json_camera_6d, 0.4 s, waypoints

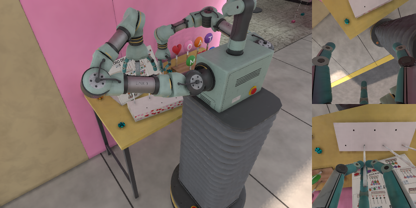R 46 -226 1357, 5 74 67, -99 -3 10, 4, tips 0 -9 147, 10 6 147, -7 4 147. L -74 -133 938, 4 75 66, 84 -38 38, 142, tips 0 82 147, 71 -41 147, -71 -41 147. Base. Camera 988, -4 -75 -66
{"right": {"position": [0.046, -0.226, 1.357], "rotation": [-0.095, 0.667, -0.739, -0.994, -0.030, 0.101], "gripper": 0.004, "thumb": [0.000, -0.009, 0.147], "index": [0.010, 0.006, 0.147], "middle": [-0.007, 0.004, 0.147]}, "left": {"position": [-0.074, -0.133, 0.938], "rotation": [-0.537, -0.541, 0.647, 0.842, -0.383, 0.379], "gripper": 0.142, "thumb": [0.000, 0.082, 0.147], "index": [0.071, -0.041, 0.147], "middle": [-0.071, -0.041, 0.147]}, "base": [0.000, 0.000, 0.000]}

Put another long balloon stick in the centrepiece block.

{"right": {"position": [0.046, -0.220, 1.363], "rotation": [-0.095, 0.667, -0.739, -0.994, -0.030, 0.101], "gripper": 0.000, "thumb": [0.000, -0.008, 0.146], "index": [0.009, 0.004, 0.145], "middle": [-0.005, 0.003, 0.146]}, "left": {"position": [-0.074, -0.133, 0.938], "rotation": [-0.537, -0.541, 0.647, 0.842, -0.382, 0.380], "gripper": 0.142, "thumb": [0.000, 0.082, 0.147], "index": [0.071, -0.041, 0.147], "middle": [-0.071, -0.041, 0.147]}, "base": [0.000, 0.000, 0.000]}
